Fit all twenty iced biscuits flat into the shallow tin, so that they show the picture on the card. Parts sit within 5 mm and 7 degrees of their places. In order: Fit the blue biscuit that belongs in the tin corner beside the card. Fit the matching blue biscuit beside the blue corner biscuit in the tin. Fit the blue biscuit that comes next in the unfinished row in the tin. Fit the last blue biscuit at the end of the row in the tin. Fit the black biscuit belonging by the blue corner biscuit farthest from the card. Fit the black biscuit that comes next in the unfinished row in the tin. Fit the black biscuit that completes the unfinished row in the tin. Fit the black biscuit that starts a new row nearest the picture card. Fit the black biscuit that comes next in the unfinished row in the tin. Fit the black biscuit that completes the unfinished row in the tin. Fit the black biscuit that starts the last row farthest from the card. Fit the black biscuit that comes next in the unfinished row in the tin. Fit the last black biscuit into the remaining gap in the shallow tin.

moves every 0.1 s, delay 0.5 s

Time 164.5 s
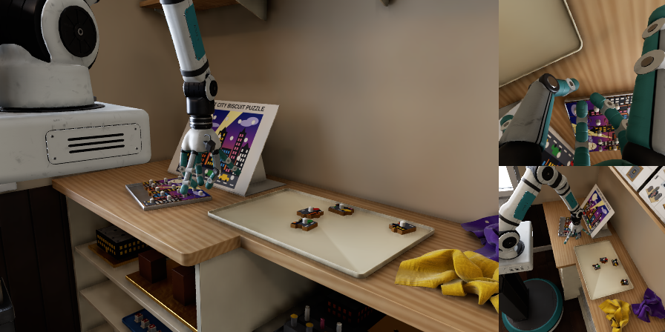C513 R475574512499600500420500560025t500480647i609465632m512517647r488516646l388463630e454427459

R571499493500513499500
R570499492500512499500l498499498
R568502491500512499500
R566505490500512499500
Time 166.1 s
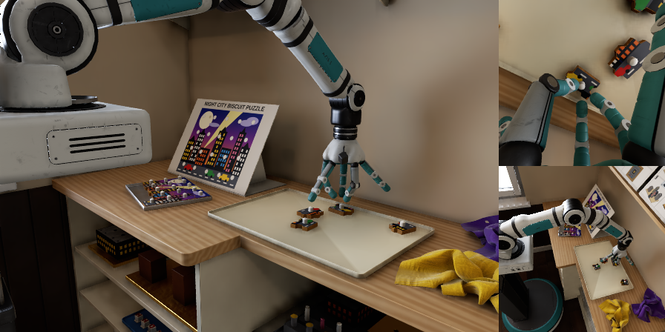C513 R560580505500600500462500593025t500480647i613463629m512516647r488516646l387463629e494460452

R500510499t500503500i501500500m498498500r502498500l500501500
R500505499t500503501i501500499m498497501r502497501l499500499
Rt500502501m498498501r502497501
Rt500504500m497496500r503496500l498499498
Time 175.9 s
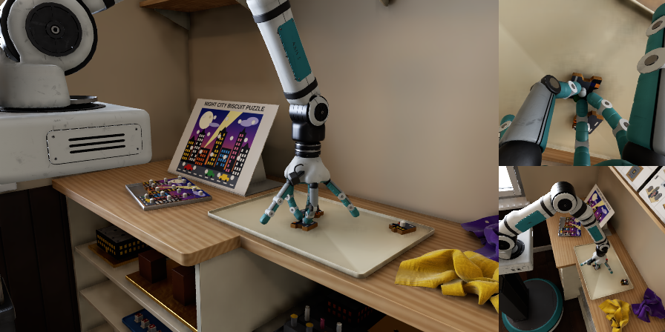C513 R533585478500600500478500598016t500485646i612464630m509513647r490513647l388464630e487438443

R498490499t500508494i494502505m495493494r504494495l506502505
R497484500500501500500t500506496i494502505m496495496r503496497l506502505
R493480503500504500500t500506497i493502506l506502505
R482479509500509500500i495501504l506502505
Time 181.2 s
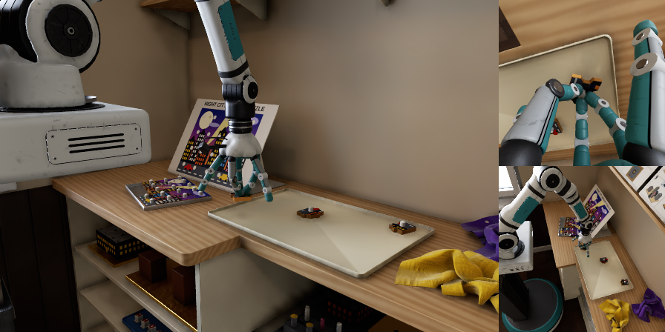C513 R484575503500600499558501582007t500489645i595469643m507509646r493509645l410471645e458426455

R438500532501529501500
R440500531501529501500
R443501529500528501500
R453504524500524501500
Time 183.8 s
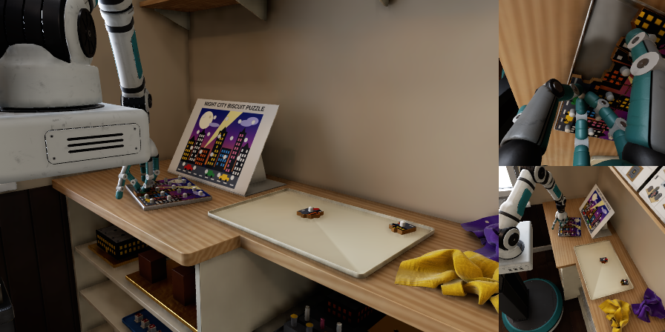C513 R420585537500600500599500488007t500489645i589471645m507509646r493509645l410471645e424441474

Rt500509495
Rt500504498m497497498r503497498
Rt500499500m501500500r500500499
R500500499
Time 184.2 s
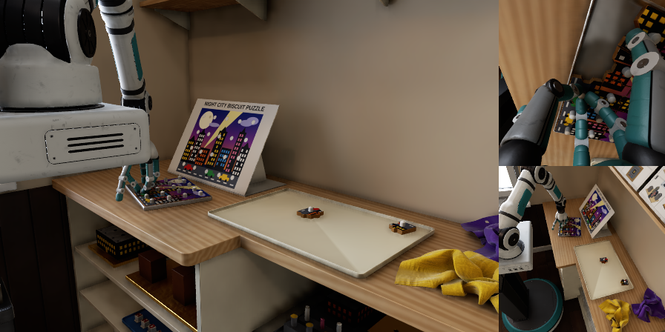C513 R420585537500600500599500488007t500489645i589471645m507509646r493509645l410471645e424441475

Rm500501500r499501500
Rt500500499m500501500
Rt500498500i502499499m501502500r499501500l498500499
R500496498t500494500i504499498m504505500r497504500l496499498
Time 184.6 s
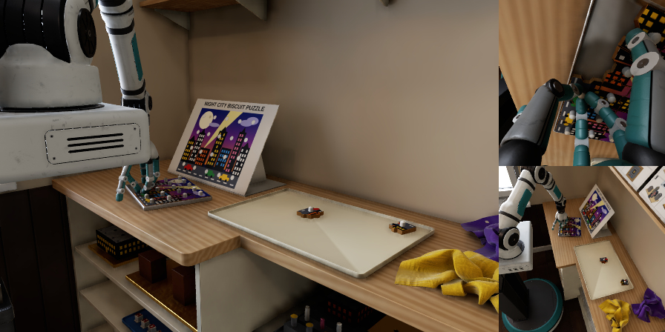C513 R420585537500600500599500488010t500487646i589471645m508510646r492510646l410471645e424441475

R500492498t500493501i512496494r497505500l487496492
R501486498t500495501i513496492m503504500r497504501l487496492
R504480498i515495490r498503501l487496491
R515479494i512496491l490496492
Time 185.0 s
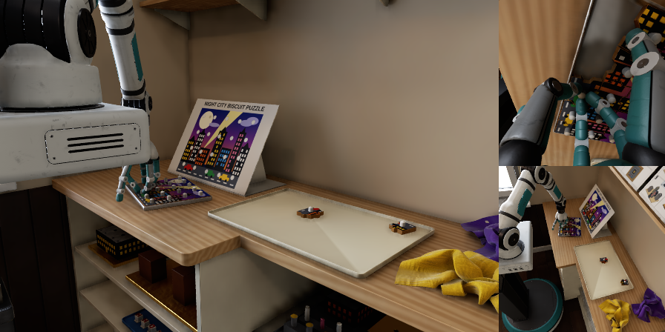C513 R420586537500600500599500488012t500487645i589471645m508511646r491511646l410471645e424441475

R528480490500499500500l492497493
R542486485500498500500i506498495l494498495
R554493481500497500500
R562497479500497500500
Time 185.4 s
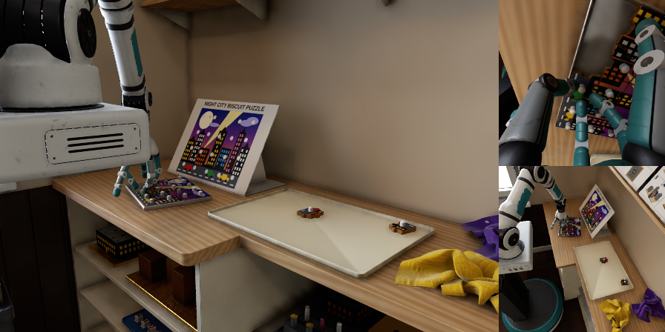C513 R421580536500600500599500488023t500480646i602467637m512516646r488516646l397467637e424438472

R565499479500497500500l499500499
R566500477499497499500
R567499476499497499500
R567498476500497499500
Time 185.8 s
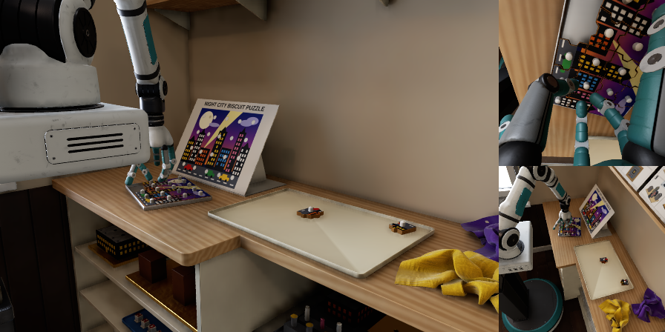C513 R442574530499600501600501491025t500480647i613463629m512516646r488516647l388464630e434431468

R565498477500497499500
R564499477500497499500
R565500478500497499500
R566500478500497499500
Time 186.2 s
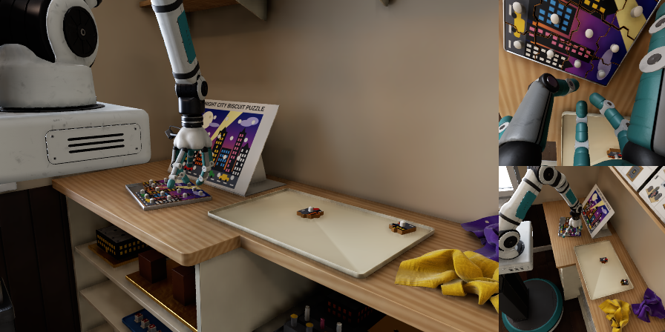C513 R468575522499600500600501495025t500480647i613463629m512516646r488516647l388464629e449430463

R565499478500497499500
R563500477500497500500
R561502476500497500500
R553506478500498499500
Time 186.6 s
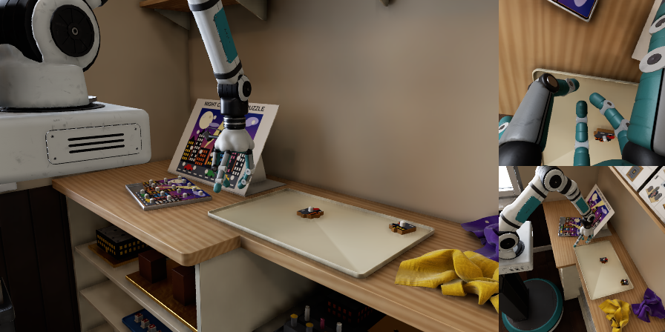C513 R497575513499600500600501500025t500480647i613463629m512516646r488516647l388464629e464432458

R543510483500498499500
R529510489
R516507495
R507503498
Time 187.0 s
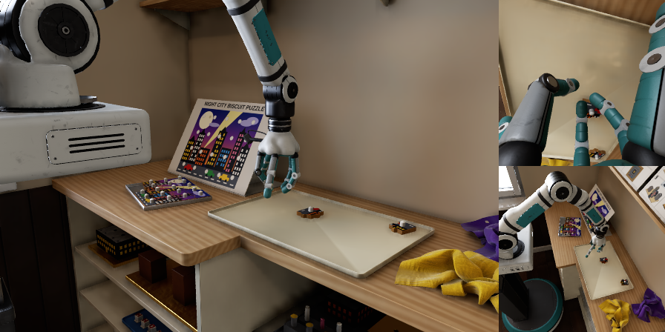C513 R525575503499600500600501505025t500480647i613463629m512516646r488516647l388464629e479437452

hold
hold
R499499499
R499502499
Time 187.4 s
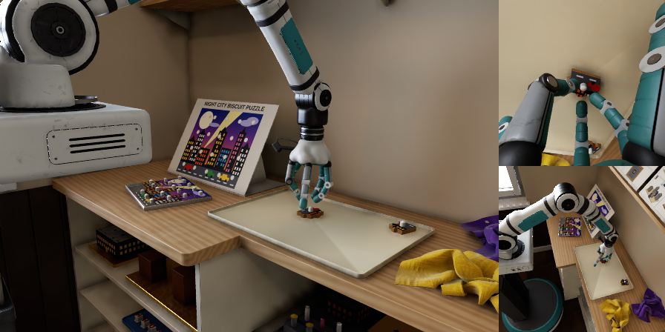C513 R539579499499600500600501506025t500480647i613463629m512516646r488516647l388464629e486444450

R499505500t500502500m499499500r501499500
R499510500t500502499r501499499
R499513499t500505497i498501502m497497498r503496498l501500502
R499510498t500502500i499500500m499498500r502498500l499500500
R499505499t500503501i500500499m498497501r503496501
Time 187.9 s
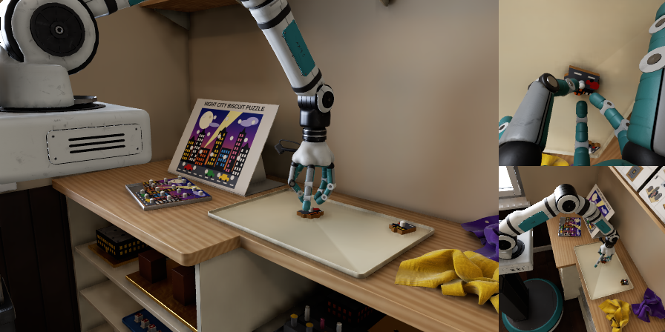C513 R540580499500600500600500506025t500480647i613463629m512516646r488516647l388464629e486445451

Ri501500499r502498501
Rt500504500m497497500r503496500
Rt500504500i501500500m497496500r503496500
Rt500502499m498498499r501498499l501500500
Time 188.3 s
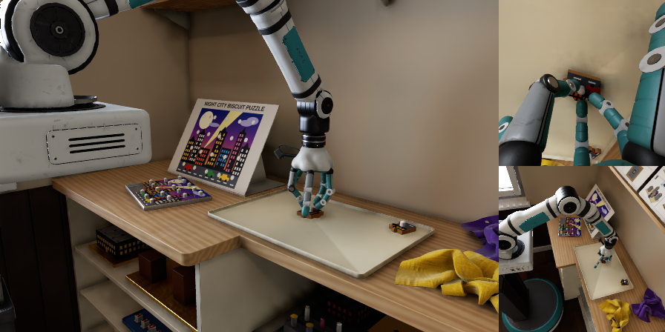C513 R539585499499600500600501506019t500483645i612464630m510514645r489514645l388464629e488448452

R500495498t500505497i496501503m497495497r503495497l502500502
R499490498500499500500t500510494i494502505m495493494r506492494l505501505
R497483500t500510494i494502505m495493495l506502505
R492480502500498500500t500508496i494502505m496495497r505494496l506502505
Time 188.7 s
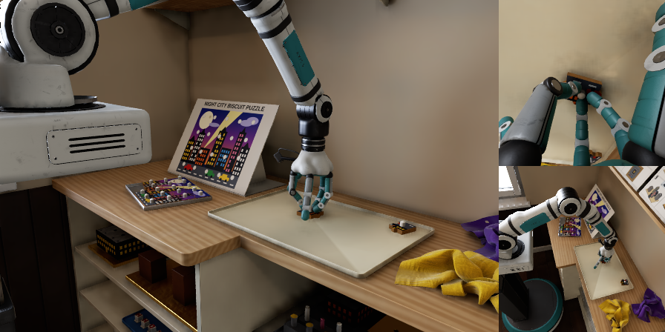C513 R539586499500600500600500506012t500486646i613464629m508512647r492511647l387464629e488448452

R482480507500494500500t500506497i494502505m497496498r504495497l506502505
R469483512500490500500i494502505l506502505
R457488518500486500500i494502504l506502504
R447494521500483500500i494502504r504494496l506502504
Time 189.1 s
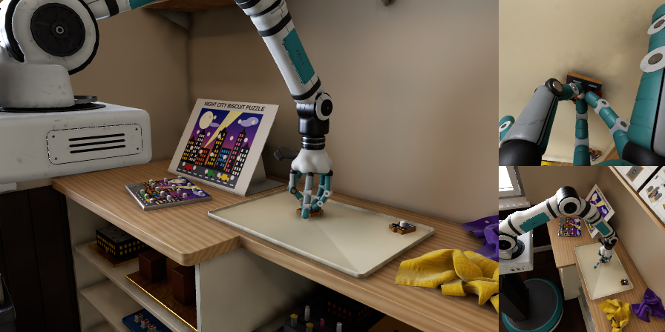C513 R539583499500600500600500507008t500488645i609465633m507509645r493510646l390464632e486445451

R440498522500482500500i494502504
R437500522500481500500i494502504l506502503
R439500523500480501500
R441499523500481501500t500508496i498501501m496495497r504494496l505502503
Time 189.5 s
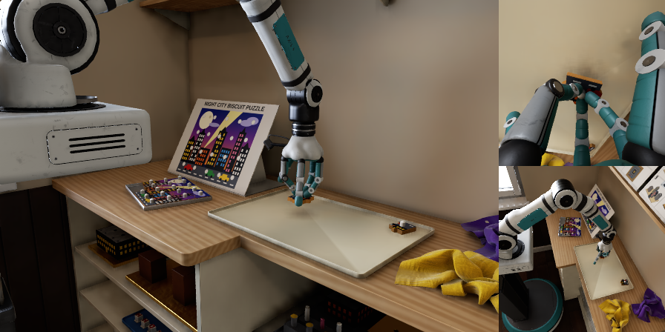C513 R529575503500600500598500518008t500488646i602467638m507509646r493510646l397467638e478438453

R440497523500481501500t500509495m495494496r505493495l505502502
R438497523501481501500t500506496m496496497r504495496
R438498522501481501500t500507496i499500500r504494496l503501501
R439498523500481500500t500508495i498500501m495494496r505493495
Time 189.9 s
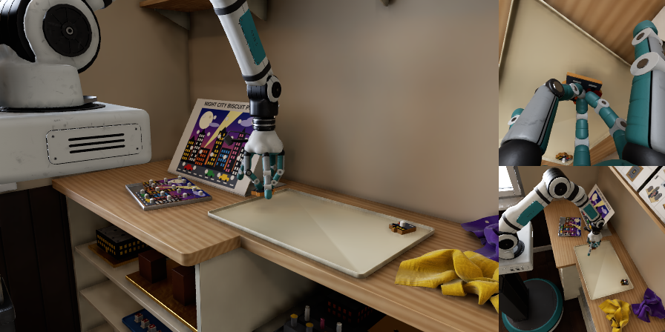C513 R502575513501600500589500545008t500488646i595469643m507509646r493510646l404469642e465433459

R440498524500481500500t500510494i497500501m495494495r506492494
R439498524500481501500t500506496i497501501m497496497r504494496l501500501
R439498523500480501500t500507496m496496497
R439499523501480501500t500506497i498501501m497496498r504495497
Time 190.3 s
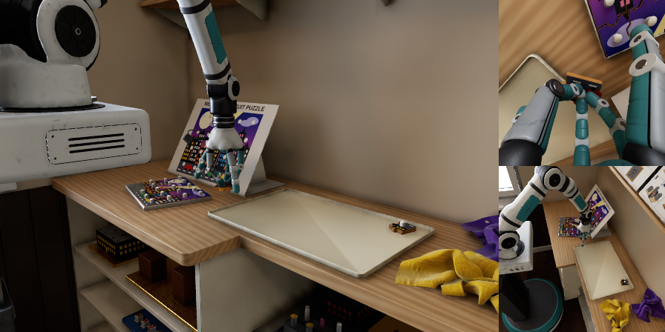C513 R472575525500600500570500572008t500488645i593470643m507509646r493510646l410471645e451432464

R441499523501481501500
R444500522500483501500t500507496m496495497r505494496
R452505519500485501500t500506496m496496497r504494496
R463510515501488500500t500507496
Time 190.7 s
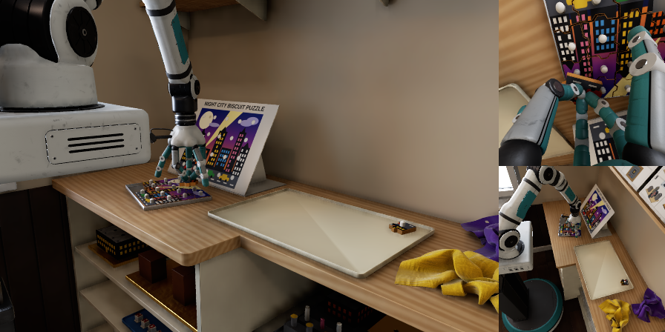C513 R445574535500600499545501589008t500488645i590471645m507509646r493510646l411471645e437434469

R477512509501493500500m495495496r505493495
R489513503500497501500t500506497m497496497r504494496
R497511500500499501500
R500507499
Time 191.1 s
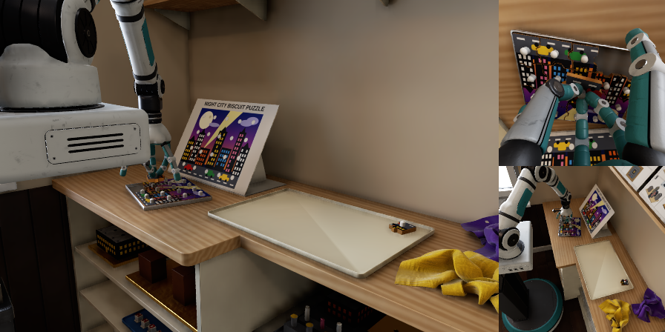C513 R423575544500600499523501597008t500489645i589471645m507510646r493510646l411471646e424440474

R500503499m497497498
hold
hold
hold
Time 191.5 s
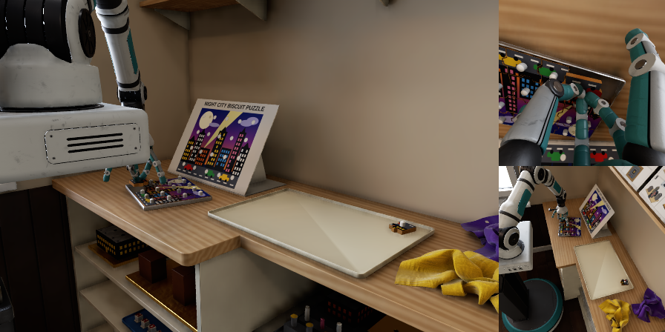C513 R414581548500600499513501599008t500488645i589471645m507509646r493510646l411471646e421445477

R500498498501502500500
R500498499501505500500
R500499499500505500500
R500501499
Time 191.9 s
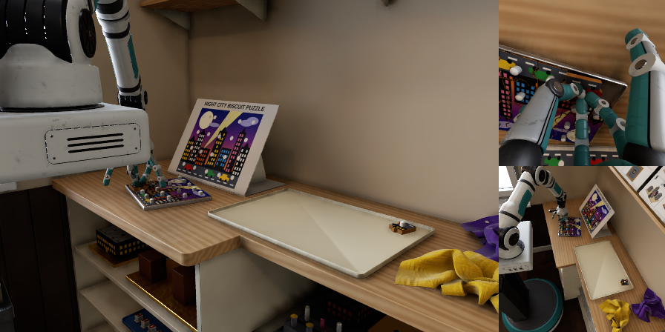C513 R414582548500600499513501599008t500488645i589471645m507510646r493510646l411471646e421446477

R500502499500501500500
R500503499
R500504498
R500505497
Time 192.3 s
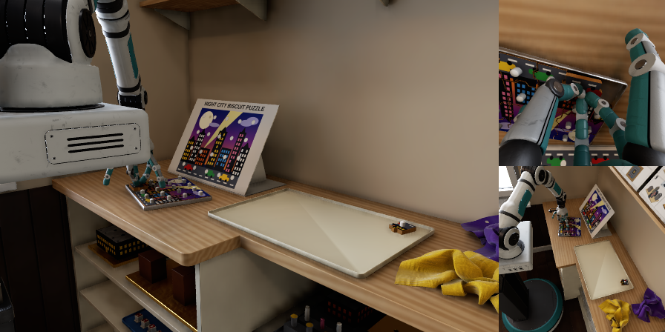C513 R414582548500600500518500598008t500488645i589471645m507510646r493510646l411471646e421446477

R500504497
R500502498
hold
hold
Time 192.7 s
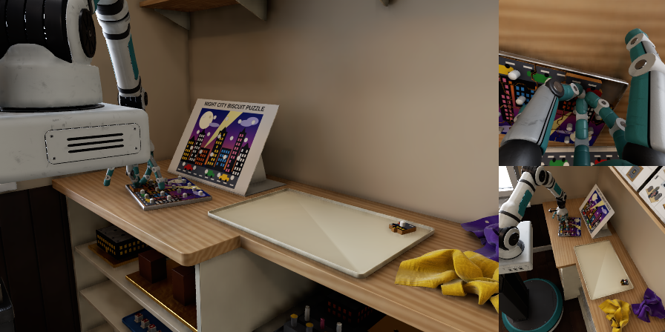C513 R414584548500600500519500598008t500488645i589471645m507510646r493510646l411471646e421447478

R500498499r504495497
R499497499t500503499m499499499r502498499
R499498498t500499500m500501500r499500500
R500500498
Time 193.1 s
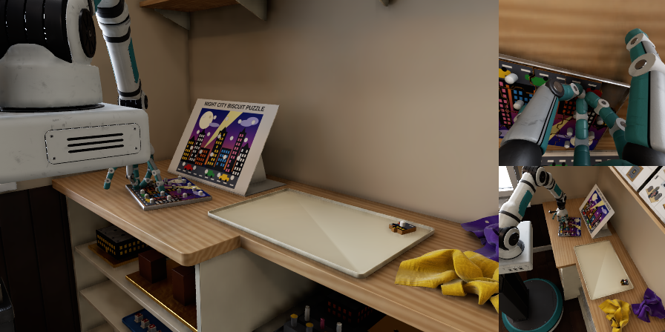C513 R414586548500600500519500598008t500488645i589471645m507510646r493510646l411471646e421448478

Rm500501500r500500499
R500498499t500499500m501501500r500501500
R500494499t500498500m502502500r499502500
R500490498t500494500i504499498m504505500r496505500l496499498
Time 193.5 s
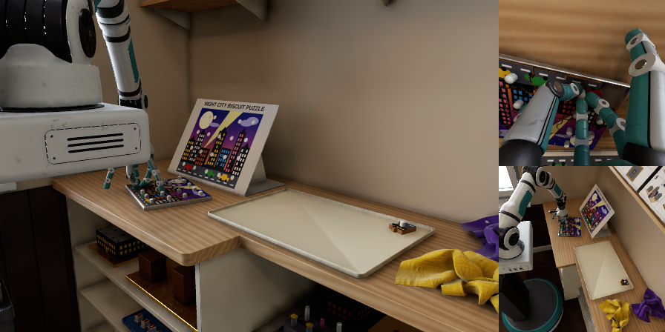C513 R414585548500600500519500598009t500488646i589471645m507510646r492510646l411471646e421448478

R503484497500499500500i513496492l487496492
R508480495i516495490l485495491
R520479491500498500500t500498501l485495490
R533482486500497500500i510497493l487496491
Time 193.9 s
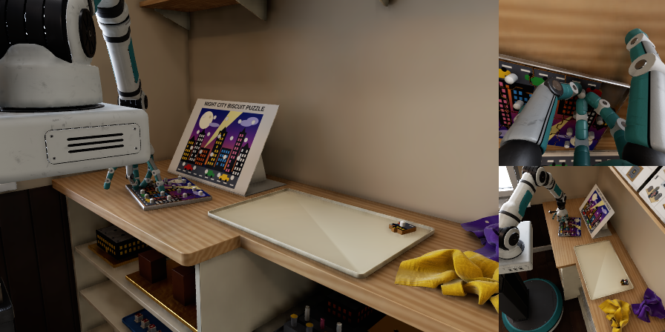C513 R414585548500600500519500598012t500486646i589471645m508512646r492511646l411471646e421447478

R547487480500495500500i508497494l491497493
R557493475500494500500i507498495l494498495
R563496471500494500500i505498496r500501500
R565498469500493499500
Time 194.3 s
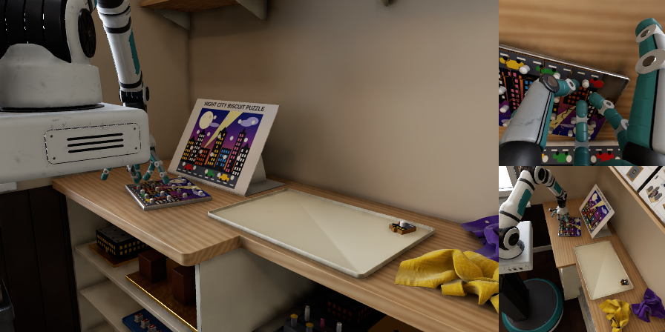C513 R420576545500600500517500599024t500480646i604466636m511516646r488516646l395466636e423441475

R565498468500493499500
R565498469500494499500
R564497471500494499500
R563498472499493499500
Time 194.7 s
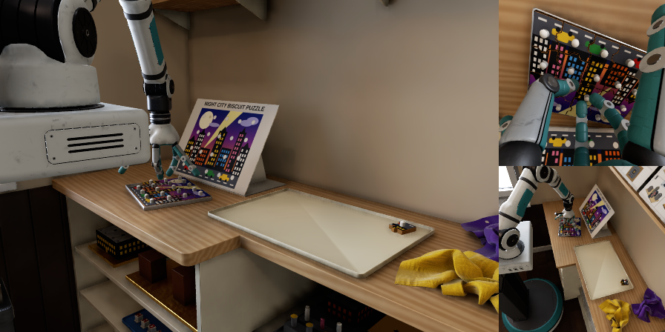C513 R442574536499600500509500600024t500480647i612464630m511516646r488516646l388464630e436434469

R563499473499493499500
R564499473500494500500
R564499472500494500500
R564499470500493499500
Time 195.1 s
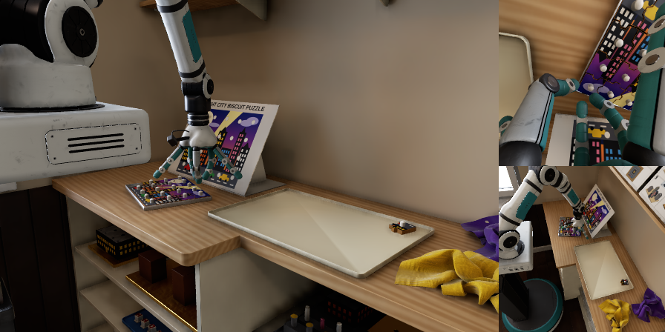C513 R471573524499600501499499600024t500480647i613463629m511516646r488517646l387464630e451430463

R564499470500493499500
R564500470500494499500
R564501469499494499500
R564501469500493499500
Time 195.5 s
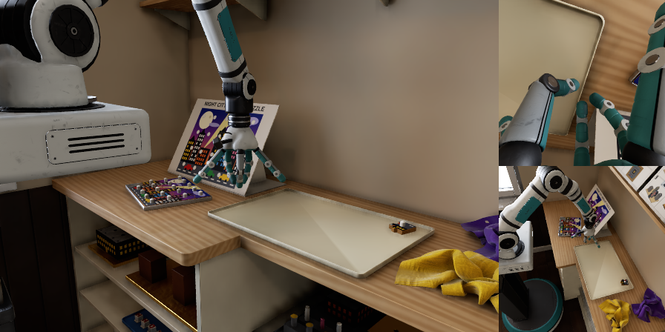C513 R500573512499600500489500599024t500480647i613463629m511516646r488517646l387464630e466432457

R563501470500493499500
R564500470500494499500
R565500471500494499500
R565500472500494499500
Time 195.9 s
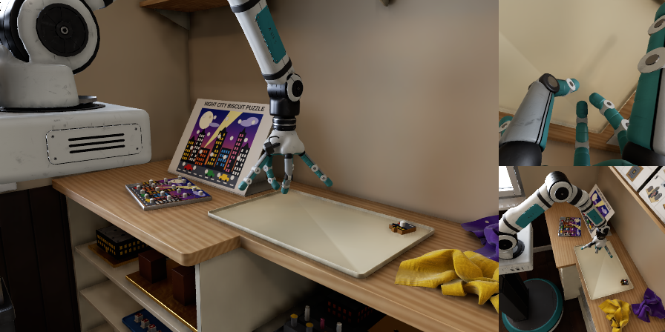C513 R528574500499600500479500598024t500480647i613463629m511516646r488517646l387464630e480436450

R565502472500494499500
R563504473500494499500
R551507476500495499500
R537508481500496499500
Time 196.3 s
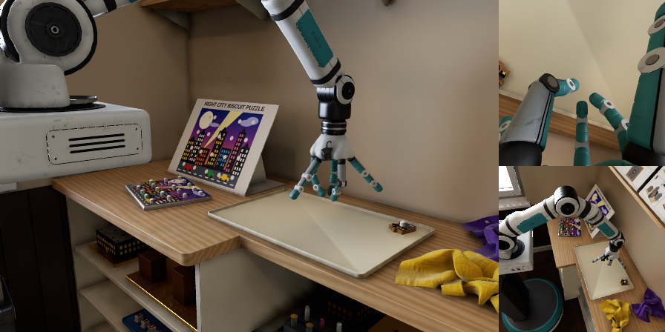C513 R557574487499600500469500595024t500480647i613463629m511516646r488517646l387464630e493446443

R522508489
R510506495500499499500
R503503498
hold
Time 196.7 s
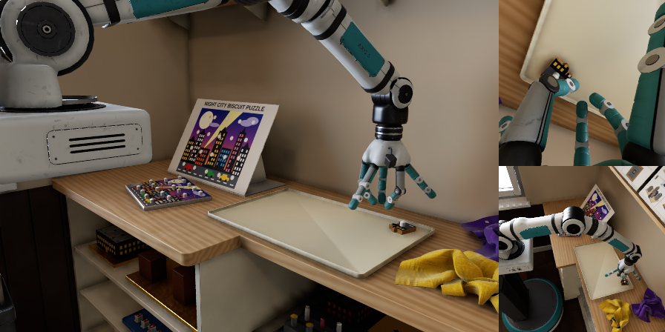C513 R584576476499600500460500592024t500480647i613463629m511516646r488517646l387464630e505463437

hold
hold
hold
hold
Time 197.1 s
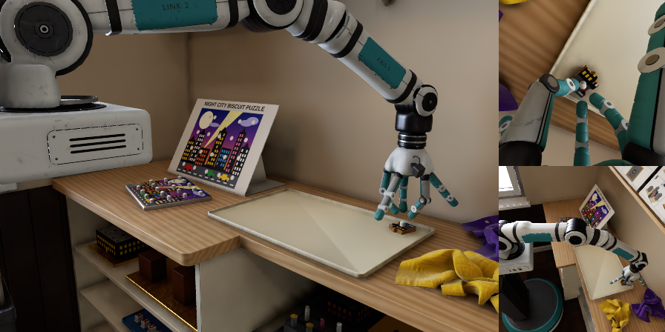C513 R591579473500600500458500591024t500480647i613463629m511516646r488517646l387464630e508471435

R498499500
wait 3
R499502500
R498506500t500502500m500499500r500499500
R498511500t500502499
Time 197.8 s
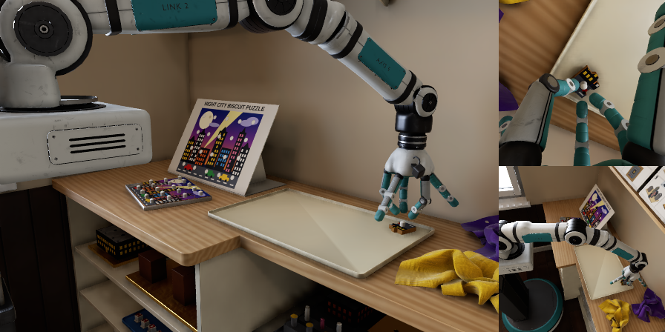C513 R590579473500600500458500591024t500480647i613463629m511516646r488517646l387464630e507470435

R498513499t500505497i498501502m498497498r502497498l502500501
R499510499t500503500i500500499m499498500r501498500l500500499
R499505499t500503501i500500499m498497501r503496501l499500499
Rr504494501
Rt500504500m497497500r503497500
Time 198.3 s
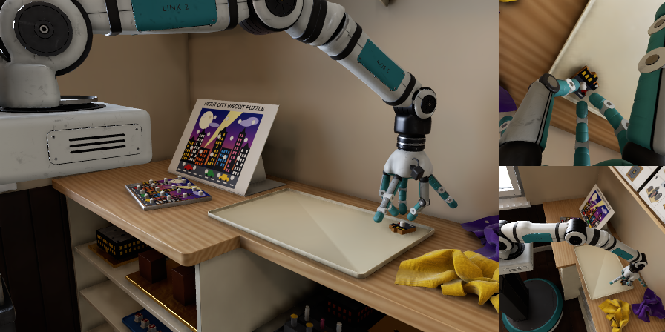C513 R590582474500600500458500591024t500481647i613463629m511516646r488516646l387464630e508473436

Rt500504500i501500500m497496500r503496500
Rt500503499m498497499r502498499l501500501
R500495499t500506496i498501502m496495496r504494496l505501504
R499490499t500510493i494502505m494492494r506491494l506502505
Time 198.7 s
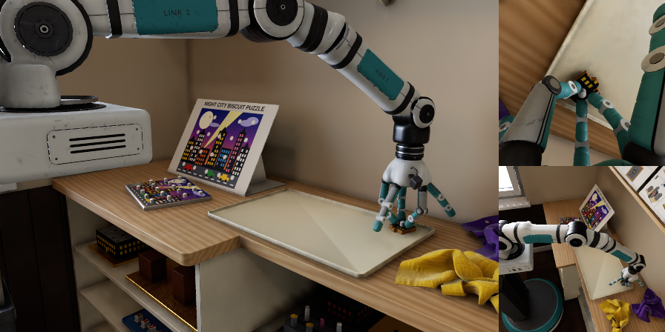C513 R590586474500600500458500591016t500485646i612464629m510513647r491513647l387463629e508475436

R496484500500501500500i494502505m495493495r505493495l506502505
R491480502500504500500i494502505r505493495l506502505
R481479508500509500500i494502505m495493495l506502505
R468481515500515500500i494502505l506502504
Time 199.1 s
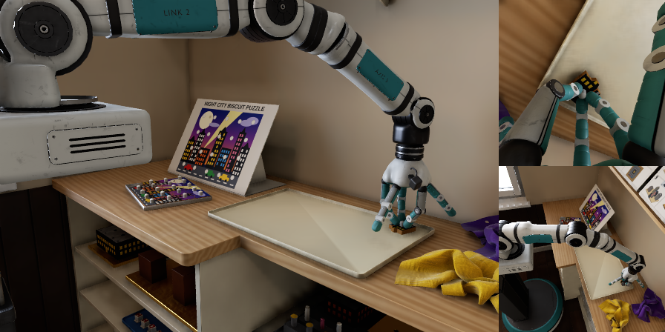C513 R590586474500600500458500591010t500488647i613463629m508510647r493510647l387463629e508474436

R452486522500522500500i494502504l506502504
R441491527500528501500i494502504l506502504
R438495530500530501500i493502504l507502504
R438497531500531501500i493502504m494494496l507502504
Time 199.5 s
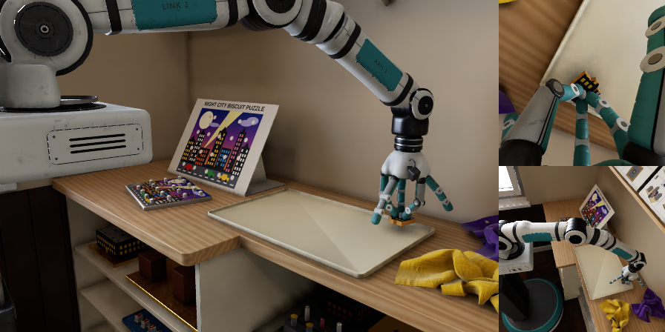C513 R587579474500600500462500593007t500489645i606466635m507509646r493509646l395466636e505465436

R438498530500531501500i493502504l506502503
R438499528500531500500i494502503r505492495l505502503
R438499528500531500500
R438499528500531501500
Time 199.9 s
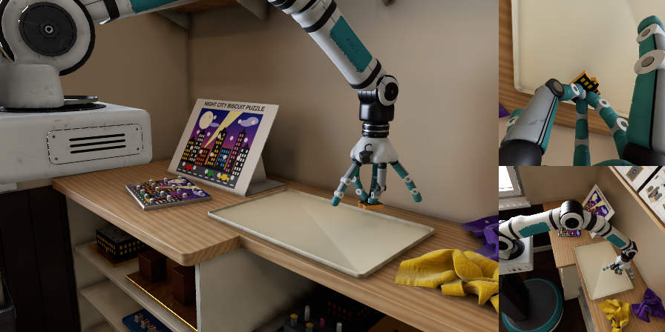C513 R566574485500600500497500600007t500489645i599468640m507509645r493509646l402468640e495448442

R439499528501531501500
R441500528501531501500
R440500528500532501500
R439501528500532501500
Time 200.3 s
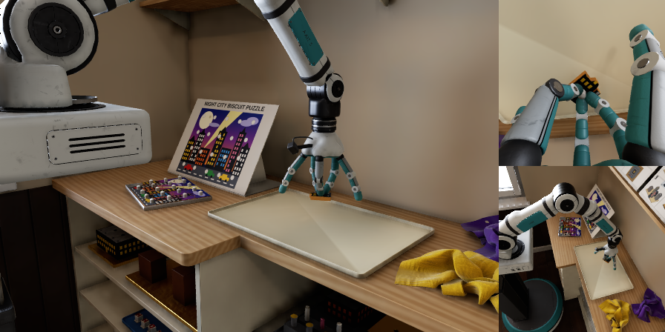C513 R538573498501600500543500590007t500489645i591470644m507509646r493509646l409470644e482438450

R439499529501531500500
R440498529501531500500
R439499529500531501500
R438500529500531501500
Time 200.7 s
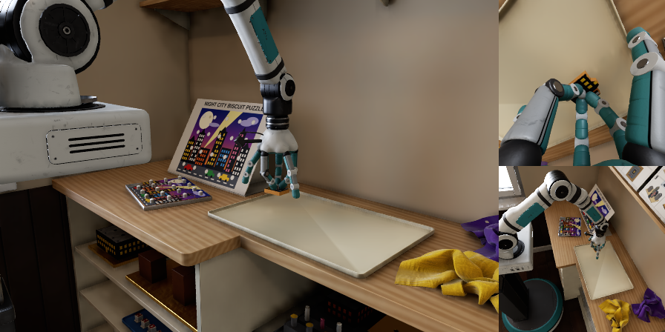C513 R511574510500600500580500560007t500489645i590471645m507510646r493509646l410471645e469434457

R439499530501531501500
R440497531501531500500
R440498530501532500500t500509495i499500501r507493494
R440500530501532501500
